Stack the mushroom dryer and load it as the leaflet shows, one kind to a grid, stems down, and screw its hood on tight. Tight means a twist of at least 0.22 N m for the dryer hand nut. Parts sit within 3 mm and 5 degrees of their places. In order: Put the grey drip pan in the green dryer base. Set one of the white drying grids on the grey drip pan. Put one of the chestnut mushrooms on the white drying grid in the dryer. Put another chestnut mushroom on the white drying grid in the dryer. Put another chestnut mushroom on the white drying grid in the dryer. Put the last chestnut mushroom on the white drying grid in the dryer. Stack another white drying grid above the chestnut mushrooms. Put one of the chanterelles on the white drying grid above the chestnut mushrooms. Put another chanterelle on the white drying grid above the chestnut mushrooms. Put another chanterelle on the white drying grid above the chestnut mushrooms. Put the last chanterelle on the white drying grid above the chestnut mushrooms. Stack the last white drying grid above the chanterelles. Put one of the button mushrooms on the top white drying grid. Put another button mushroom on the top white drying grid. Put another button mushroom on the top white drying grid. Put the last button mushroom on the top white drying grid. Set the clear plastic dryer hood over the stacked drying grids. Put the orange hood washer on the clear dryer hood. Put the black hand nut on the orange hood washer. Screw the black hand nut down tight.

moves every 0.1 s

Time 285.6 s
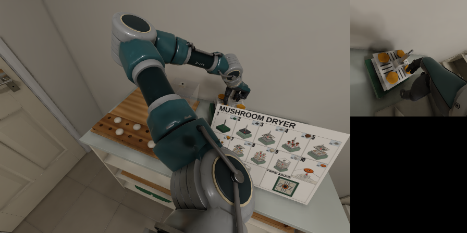C545 R563602383500600501586500551054t515513624i524581626m506584625r490540566l478539560e470526341 E432545

R446489511499487500500t500503500i500496500m500495500
R448491518500487501500t500501500i500499500m500501500
R450492523500486501500t500505500i500496500m500499500r500500498l501501498
R453492528500486500500t500499500i500499500m500499500r500500501l501500500
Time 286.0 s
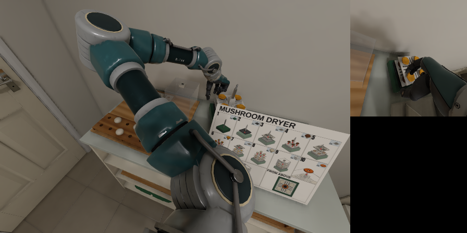C545 R539598391500600500573500568046t515517624i524576626m506579625r490540565l479539559e457524331 E432545

R454492531500487500500t500504500i500498500m500496500r500500499l500500499e487502489
R456493534500487501500t500499500i500501500m500499500r500500501l500500501
R457493536500488501500
R459495537500489500500
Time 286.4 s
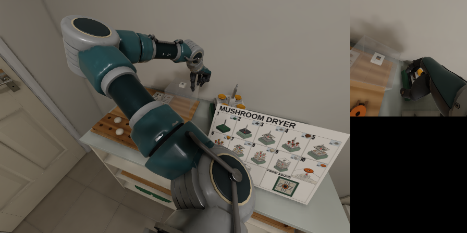C545 R523596404500600499562501578045t515517624i524576626m506577625r490540566l479539559e452526328 E432545

R459497538501489500500
R459499538501490500500e500514507
R460501538501491500500e502516509
R459504537500493500500e503520511
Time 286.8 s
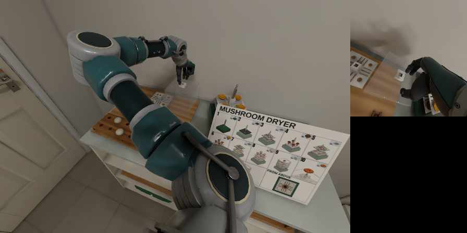C545 R503596422501600500549500587046t515516624i524577626m506578625r490540566l479539560e451532329 E432545

R459508535500494501500
R458513533501494501500
R458518530501495500500
R459524527501496500500
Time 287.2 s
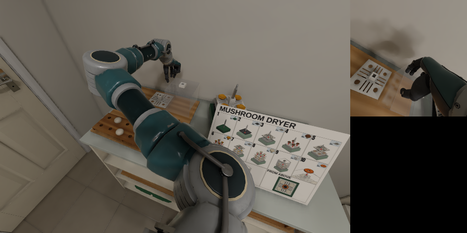C545 R486603435501600499543501590046t515516624i524577626m506578625r490540566l479539560e452542333 E432545

R460530523e509535513
R465537518501498501500e511534513
R469543513e512537512
R479546508501499500500e513537511
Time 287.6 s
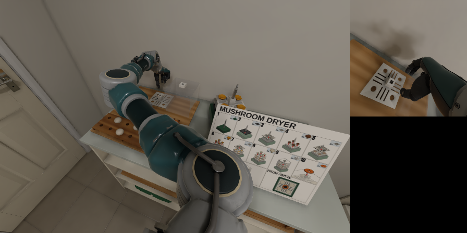C545 R472619443500600499540501592046t515516624i524577626m506578625r490540566l479539560e455556337 E432545

R487546505501499500500
R495536503
R499524501
R501510499
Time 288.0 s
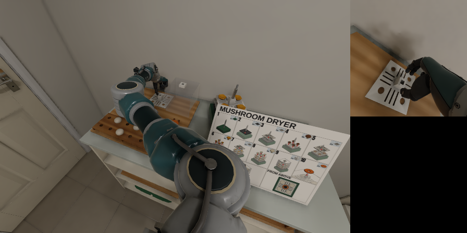C545 R470633444500600499540500592046t515516624i524577626m506578625r490540566l479539560e459567339 E432545

hold
hold
R501499498500499500500
R501499498
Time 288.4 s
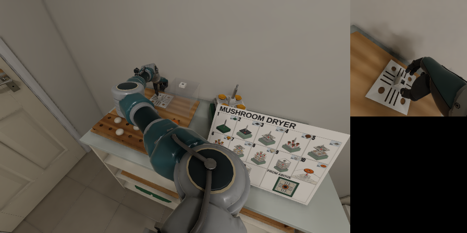C545 R470633444500600500539500592046t515516624i524577626m506578625r490540566l479539560e459568339 E432545

hold
hold
R501502498
R501507498
R501514498
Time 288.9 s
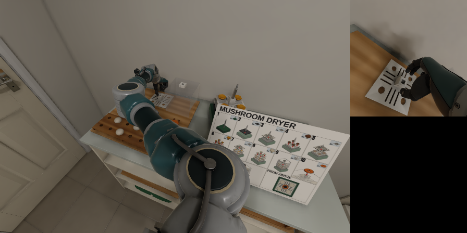C545 R470634445500600499539500592046t515516624i524577626m506578625r490540566l479539560e460569339 E432545

R501518497t500503500i500496500m500498500
R501516497t500508500i500491500m500492500
R501511498t500512500i500487500m500488500
R501505498501500501500t500511500i500488500m500488500
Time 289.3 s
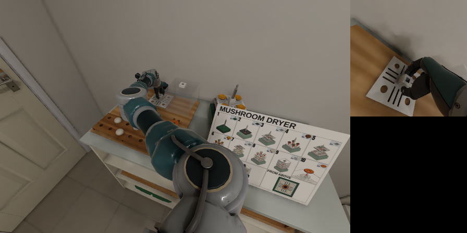C545 R470641444500600499539500592031t515523624i524568626m506570625r490540566l479539560e462573339 E432545

Rt500510500i500496500m500490500
Rt500502499i499498498m500501499
Rt501510496i498494497m500498497r500500497l500500498
R501496497t501517494i498490496m500494496l501500497
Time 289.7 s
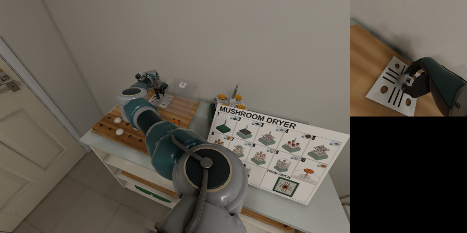C545 R470642444500600500539500592025t515527624i524566625m506567625r490540565l479539559e461573339 E432545

R501490498r500500497
R501481498t502517495i499489497m499492497r500500497l501501497
R501476498m499492498r500500497e499486502
R500477497r500500497l500500498e498486501
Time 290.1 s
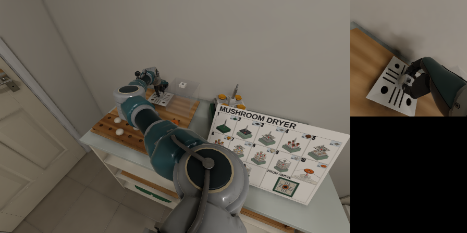C545 R470636444499600500539500592023t515528624i524565625m506566624r490540561l479540555e460569339 E432545

R501482498r500500497l500500498
R501490498
Rr500501498l500501498
hold
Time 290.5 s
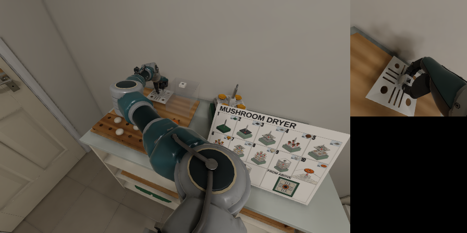C545 R470631444500600500539500592023t515527624i524565625m506566625r490540558l479540553e459566339 E432545

hold
R499491497r500501499l500501499
R497483496500499500500
R494468495
R492457493500498500500r499501499
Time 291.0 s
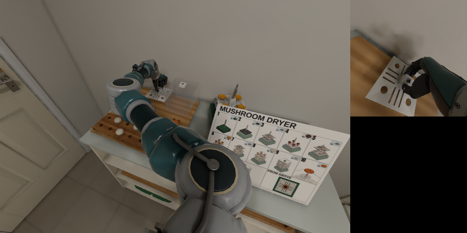C545 R469627444500600500538500592023t515527624i524565625m506566625r490541557l478541551e457563337 E432545

R491447492500499500500e492471495
R492445491500501500500e495469497
R499445488500504500500
R509449483500507500500
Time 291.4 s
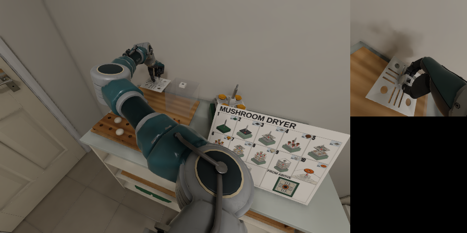C545 R465604441500600500539500592023t515527624i524565625m506566625r490542556l478542551e452550334 E432545

R523458476500511500500
R534469470499514499500e490484487
R542478467499516499500e491488488
R544483468500516499500e493490490
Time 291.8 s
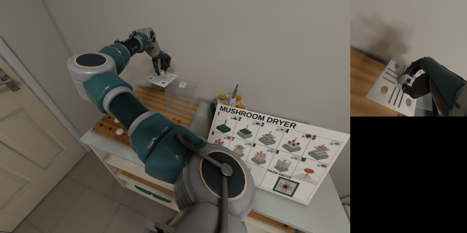C545 R477590431500600500555500583023t515527624i524565625m506566625r490542556l478542551e447542327 E432545

R546487467500516500500
R546488467499516499500
R547487467499517499500
R546488468499517499500e501498501
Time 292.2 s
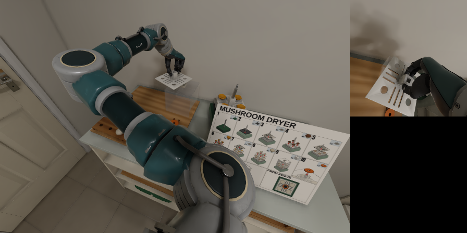C545 R493586420501600500571500571023t515527624i524565625m506566625r490542556l478542551e444539324 E432545

R546488468499518500500e503496502
R546488468499518500500e505497505
R547487468499518499500e507500508
R547487468499518499500e508499509
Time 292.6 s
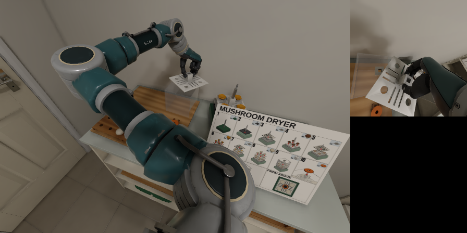C545 R514581406501600499587500548023t515527624i524565625m506566625r490542556l478542551e445537325 E432545

R546487468500518499500e510500511
R546488468500518499500e512500513
R547488469499518499500e516498516
R547488469499517500500
